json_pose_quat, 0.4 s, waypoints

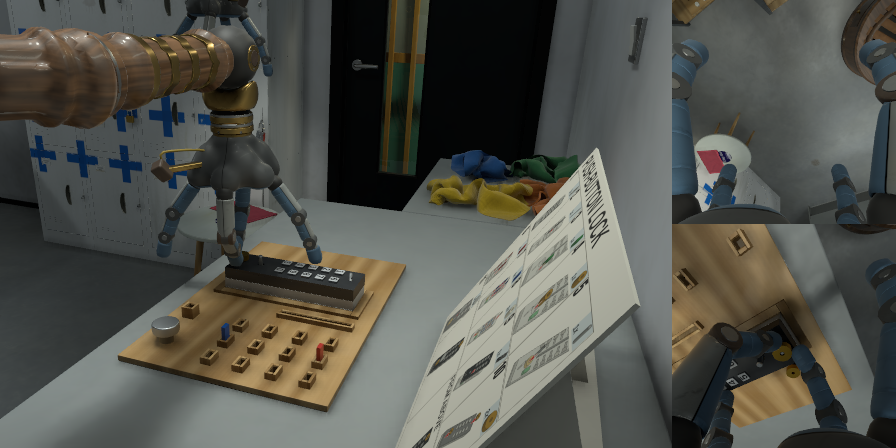R 649 15 63, 2 0 -100, 1 100 0, 13, tips 0 -17 176, 115 0 177, 11 15 177, -115 0 177. L 489 543 284, 0 0 -100, 0 -100 0, 195, tips 0 110 179, 110 0 179, 0 -110 179, -110 0 179. Camera 839 -767 402, -5 94 -34, 100 7 3
{"right": {"position": [0.649, 0.015, 0.063], "rotation": [0.010, 0.005, 1.000, 0.000], "gripper": 0.013, "thumb": [0.000, -0.017, 0.176], "index": [0.115, 0.000, 0.177], "middle": [0.011, 0.015, 0.177], "ring": [-0.115, 0.000, 0.177]}, "left": {"position": [0.489, 0.543, 0.284], "rotation": [0.000, -1.000, 0.000, 0.001], "gripper": 0.195, "thumb": [0.000, 0.110, 0.179], "index": [0.110, 0.000, 0.179], "middle": [0.000, -0.110, 0.179], "ring": [-0.110, 0.000, 0.179]}}

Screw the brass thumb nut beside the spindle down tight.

{"right": {"position": [0.652, 0.015, 0.063], "rotation": [0.015, 0.005, 1.000, 0.001], "gripper": 0.017, "thumb": [0.000, -0.019, 0.176], "index": [0.116, 0.000, 0.177], "middle": [0.007, 0.018, 0.177], "ring": [-0.116, 0.000, 0.177]}}
